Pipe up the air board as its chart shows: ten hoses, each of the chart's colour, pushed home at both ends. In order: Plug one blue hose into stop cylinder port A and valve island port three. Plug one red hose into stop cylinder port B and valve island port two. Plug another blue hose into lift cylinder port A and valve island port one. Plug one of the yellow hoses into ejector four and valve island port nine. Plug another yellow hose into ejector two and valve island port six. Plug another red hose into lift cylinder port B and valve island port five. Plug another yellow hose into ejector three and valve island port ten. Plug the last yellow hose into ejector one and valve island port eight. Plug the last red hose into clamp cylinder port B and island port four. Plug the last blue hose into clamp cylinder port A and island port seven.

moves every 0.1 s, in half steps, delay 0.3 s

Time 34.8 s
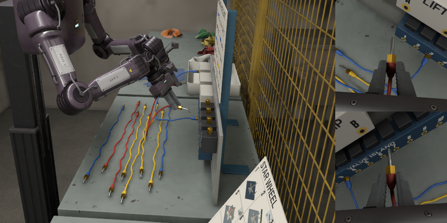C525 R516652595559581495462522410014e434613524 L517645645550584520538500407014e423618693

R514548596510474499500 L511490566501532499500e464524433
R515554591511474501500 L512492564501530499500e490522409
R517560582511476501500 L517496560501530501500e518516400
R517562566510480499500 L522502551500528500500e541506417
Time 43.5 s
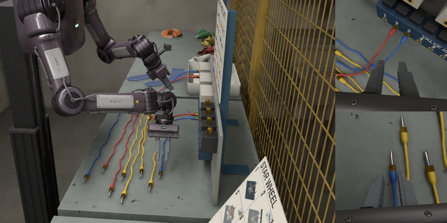C525 R501682540497584446400500506020e425618527 L508642621549584524544500410020e434619680

R497510500
R497504500500498500480
hold
hold
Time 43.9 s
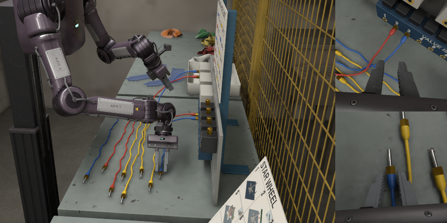C525 R500691537496584446400500506020e425618527 L508642621549584524544500410020e434619680

L500498500
hold
hold
R496500501 L496500496
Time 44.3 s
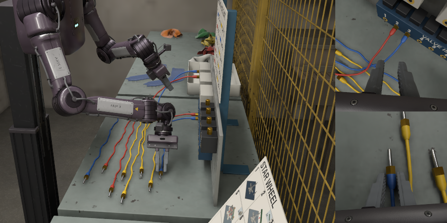C525 R501691537497584446400500506014e425618527 L508642621549584524544500410020e434619680

R496474501 L490512477
R497442503500496500500 L484528458499498499500
R499414499496490498500 L482554457499496499500
R499402493490484498500 L486574467500494500500
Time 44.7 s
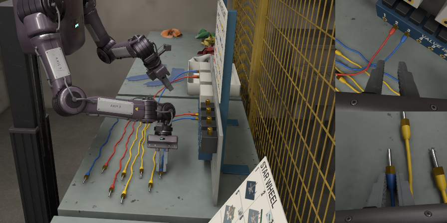C525 R500689538497584446400500505014e425618526 L507643619549584524544500410020e435619679

R499398487489480499500 L490564483500482500500
R501400480489480499500 L492540494500470500500
R500404467489480499500e490488471 L493530498500464500500
R498408456489480499500 L490528498499464501500
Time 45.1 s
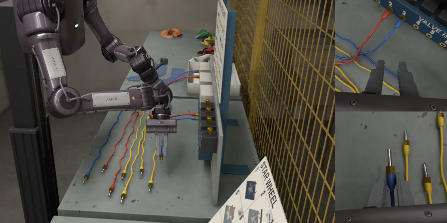C525 R501669536505581442400501494014e422616519 L504657611547584528551500414020e441617677

R497416443489482499500 L490528498497464500500
R495426432490482498500 L490528498499462499500
R495440420490480498500 L493528498500464500500
R496452412490480498500 L492528497500464500500
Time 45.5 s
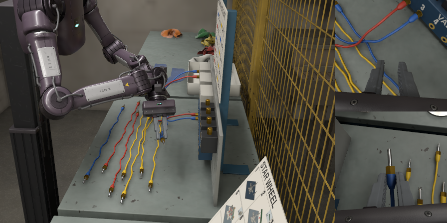C525 R501649526515576437402501478014e418613511 L503663611537584539573500432020e442617670

R494460411492486500500 L490528498500464500500
R492466410494492500500 L490528498500464500500
R491468416 L492528500500464500500
R492472423 L492530500499466499500
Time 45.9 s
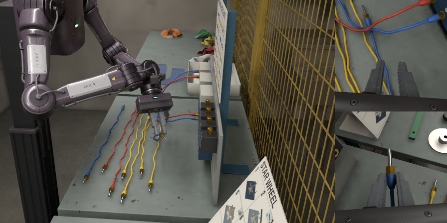C525 R500637507524572435406500465014e407608501 L502670609524584549589500455020e443617661

R493478439 L493536498499476499500
R492484456 L496536498500488500500
R495490477 L497522497
hold
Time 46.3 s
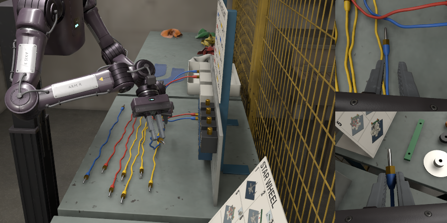C525 R499632490525571435407500463014e399607501 L500678609512584553598500478020e444616654

hold
hold
hold
hold
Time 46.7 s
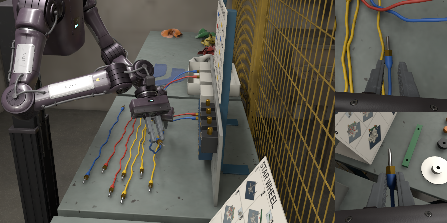C525 R499631486525571434407500464014e399607501 L500681608511584554598500480020e444616652

hold
R497498503
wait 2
L499518514499486499500
L502536523499472499500
R497498503 L499538520500480500500
L499532511
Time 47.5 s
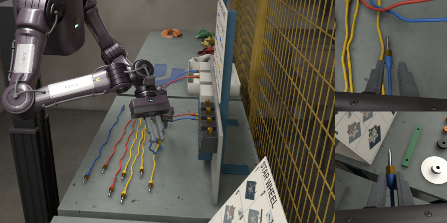C525 R499631486525571434407500464014e399607501 L500681608510584554598500481020e444615652

L507518507
L515504505
L510506505
L503514503
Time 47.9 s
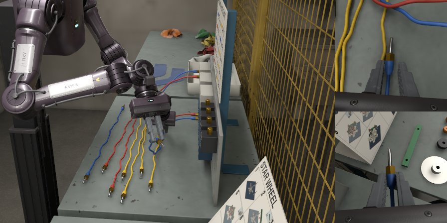C525 R499631486525571434407500464014e398607501 L501689612504584555600500493021e444615648

L499510501
hold
hold
hold
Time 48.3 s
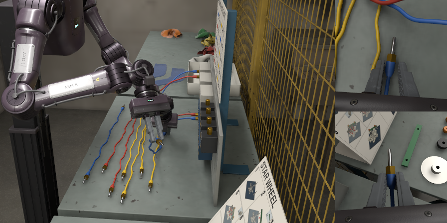C525 R499631487525571434407500464014e398607501 L503691612504584555600500493020e445614647

L499502501500500500480
hold
hold
L499502501497500500500
hold
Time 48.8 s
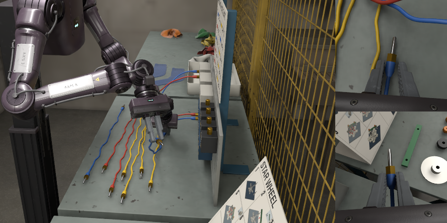C525 R498631486525571434407500464014e398607501 L503691612504583555600500493020e445613646

hold
L497490503500502500500
L497466500500504500500
R498500510 L500448500499510499500
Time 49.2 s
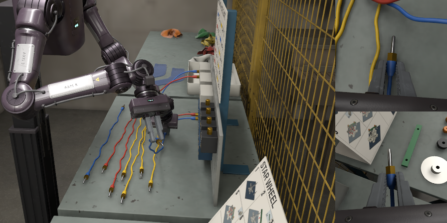C525 R499631486525571434407500464014e398607501 L503691612504584555600500493014e445613646

R500508524501498499500 L501442501500522500500
R508514550503490497500 L501442504501528501500
R513518583507482496500 L503444506500530500500
R516518604511478498500e517518522 L504446507500530500500
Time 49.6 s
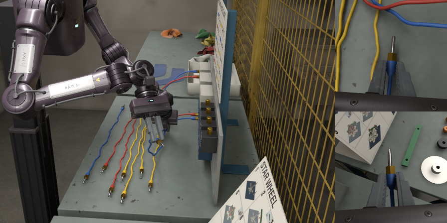C525 R499632488525571435407500464014e399607501 L503683611508584554599499486014e445615653

R517518611511478498500e520520525 L504444510500530500500
R516518610511478498500 L506444513500530500500e496504528
R514518611513476496500 L506446516501530501500
R514518611513476496500 L506448519500530500500
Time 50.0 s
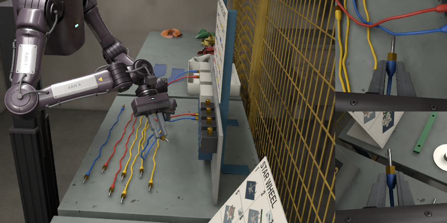C525 R502636506535574443413504451014e402609503 L504671612520584550593500464014e444616662

R513518610511478498500 L507450523500530500500
R513516610513478496500 L510454529500528500500
R514516611513476496500 L511458533500528500500
R514516611511476498500 L511462536500530500500
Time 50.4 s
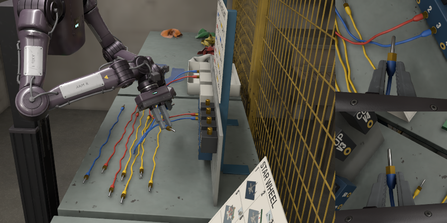C525 R506640531546578457423511438014e407612506 L506659616532584544582500442014e442617670

R512516611513478496500 L511464539501530499500
R513518610512478495500 L511470544500530500500
R513518610510476496500 L512476546500530500500
R513520610511476498500 L512480549500530500500
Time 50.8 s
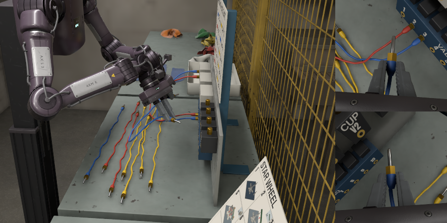C525 R509644555553580473435518426014e415613510 L509650623541584536566500425014e438617679

R513522610514478498500 L512484549500530500500
R512522608513478496500e548498532 L512488549500530500500
R512524608511476498500e551496535 L512490549500530500500
R515526605511476498500e545498540 L515490549500530500500
